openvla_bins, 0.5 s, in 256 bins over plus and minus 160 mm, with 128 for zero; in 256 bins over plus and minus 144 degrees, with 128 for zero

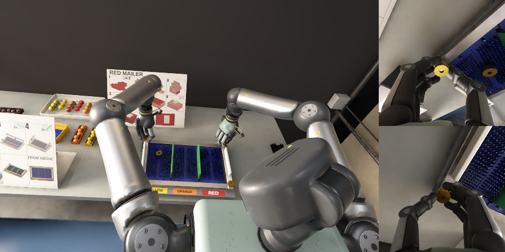R 182 82 1061, -10 77 63, -84 27 -47, 23, tips 0 -18 145, 23 10 145, 0 22 148, -23 11 145. L -212 54 1027, -11 77 63, 68 52 -52, 27, tips 0 21 145, 23 -10 144, 0 -24 147, -23 -10 144. Base. Camera 806, 11 -72 -68

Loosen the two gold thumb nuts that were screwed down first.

128 128 128 128 128 128 17 128 126 129 128 129 129 128 129 128 128 128 128 129 125 127 124 156 151 73 128 134 128 128 118 130 128 126 127 128 118 130 128 128 128
